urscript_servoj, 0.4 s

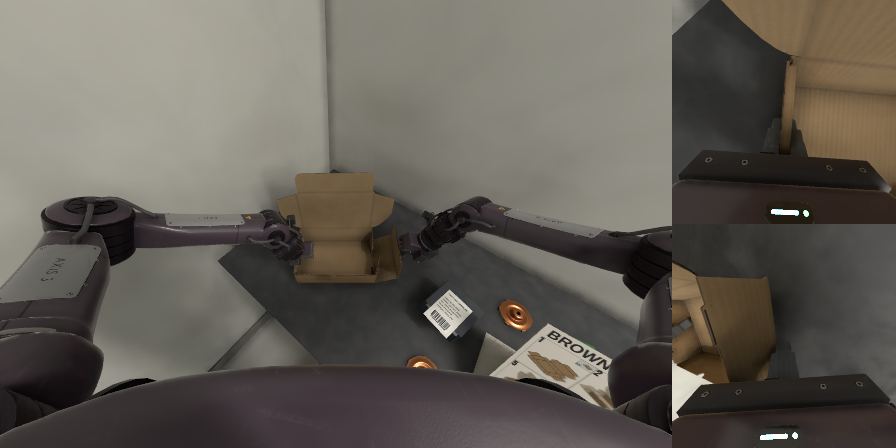R joints 71 54 -103 88 -45 11 -55, 488 -208 50, 5 45 -89, -3 -89 -45, 0. L joints 75 32 -113 92 -43 -33 -39, 521 122 22, 40 -2 -91, -1 -100 1, 9. Torso joints 860. Base. Head 0 53. Camera 130 -3 713, 60 0 -80, 0 -100 0
servoj([1.2459, 0.9472, -1.7893, 1.5283, -0.7830, 0.1970, -0.9669]) # right
rq_move(255) # right
servoj([1.3033, 0.5622, -1.9767, 1.5986, -0.7465, -0.5753, -0.6744]) # left
rq_move(234) # left
set_torso([0.860])
set_base([0.000, 0.000, 0.0000])
set_head([-0.0002, 0.9209])

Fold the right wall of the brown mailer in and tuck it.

servoj([1.2079, 0.9960, -1.7481, 1.6132, -0.6783, 0.1888, -0.9461]) # right
rq_move(253) # right
servoj([1.2895, 0.5312, -1.9832, 1.5848, -0.7498, -0.6155, -0.6546]) # left
rq_move(255) # left
